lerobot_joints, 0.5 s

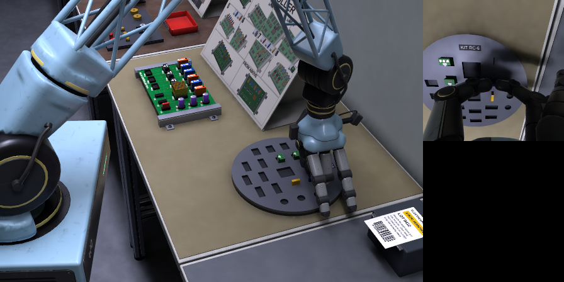R joints -27 44 4 108 -11 29 115, 606 310 28, 1 -3 -100, 25 -97 4, 4, tips 0 -14 157, 30 125 156, 0 13 160, -30 124 157. Torso joints 581. Camera 346 -684 919, 2 79 -62, 100 -3 0
{"j1.pos": -27.0, "j2.pos": 43.7, "j3.pos": 4.5, "j4.pos": 108.5, "j5.pos": -10.7, "j6.pos": 28.7, "j7.pos": 115.2, "grip.pos": 2, "thumb_x.pos": 0.0, "thumb_y.pos": -14.4, "thumb_z.pos": 157.4, "index_x.pos": 30.3, "index_y.pos": 125.2, "index_z.pos": 156.4, "middle_x.pos": 0.0, "middle_y.pos": 12.7, "middle_z.pos": 159.7, "ring_x.pos": -30.3, "ring_y.pos": 124.3, "ring_z.pos": 156.6, "t1.pos": 580.7}

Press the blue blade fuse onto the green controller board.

{"j1.pos": -27.0, "j2.pos": 43.8, "j3.pos": 4.5, "j4.pos": 108.4, "j5.pos": -10.7, "j6.pos": 28.7, "j7.pos": 115.2, "grip.pos": 0, "thumb_x.pos": 0.0, "thumb_y.pos": -13.3, "thumb_z.pos": 157.7, "index_x.pos": 30.3, "index_y.pos": 124.2, "index_z.pos": 157.4, "middle_x.pos": 0.0, "middle_y.pos": 9.1, "middle_z.pos": 159.1, "ring_x.pos": -30.3, "ring_y.pos": 124.4, "ring_z.pos": 156.6, "t1.pos": 580.6}
